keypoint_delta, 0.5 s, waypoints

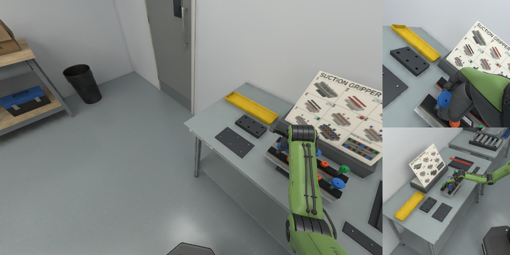R 417 596 417, 0 100 0, 64 0 77, 30, tips 15 23 124, 24 68 125, 6 69 125, -10 42 56. Base. Camera 1597, 0 74 67, 100 0 0

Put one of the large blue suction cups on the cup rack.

R480484523512500509489500490t504534487i498483494m500483493r500501499 B500500500
